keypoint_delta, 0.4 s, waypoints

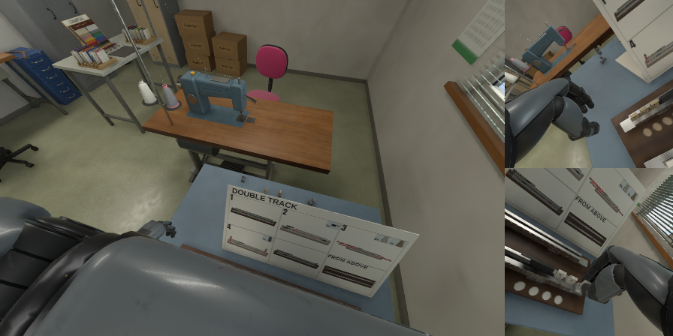R 302 677 -156, 3 100 4, 46 -5 89, 0, tips 17 36 123, 24 53 125, 6 52 124, -14 43 56. L -297 617 135, 0 100 -1, -30 0 -96, 29, tips 17 -24 124, 26 -70 125, 6 -70 125, -13 -40 67. Base. Camera 745, 0 81 59, 100 0 0

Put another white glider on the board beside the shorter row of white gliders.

R495505500503499506501498507t501507498i500496498m500497499r500500500 L500500500499500496501500504t500501500i500500500m500500500r500500499 B500500500
